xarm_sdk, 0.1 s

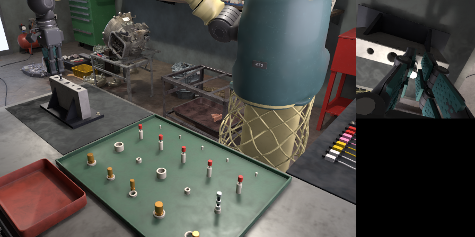R 707 -608 175, 0 0 -100, -16 -99 0, 12. Camera 1322 344 522, -74 -48 -48, -55 84 0
arm.set_servo_cartesian([706.6, -608.0, 175.0, -179.9, 0.2, -9.3])
arm.set_gripper_position(92)

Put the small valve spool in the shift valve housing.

arm.set_servo_cartesian([706.1, -609.2, 160.4, -179.8, 0.0, -9.4])
arm.set_gripper_position(55)
